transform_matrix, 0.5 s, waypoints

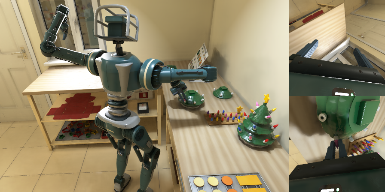R 335 -302 86, 15 -45 -88, 67 -61 43, 11. L 83 632 538, 5 64 -77, -2 77 64, 110. Base. Camera -808 -734 835, 71 49 -51, 54 -84 -5
right matrix: 0.732 0.666 0.145 0.335 0.647 -0.613 -0.454 -0.302 -0.213 0.426 -0.879 0.086; gripper: 0.011
left matrix: -0.999 -0.022 0.048 0.083 0.014 0.767 0.641 0.632 -0.051 0.641 -0.766 0.538; gripper: 0.110
base: 0.000 0.000 0.000

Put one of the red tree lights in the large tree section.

right matrix: 0.732 0.666 0.147 0.332 0.648 -0.613 -0.452 -0.301 -0.211 0.426 -0.880 0.093; gripper: 0.022
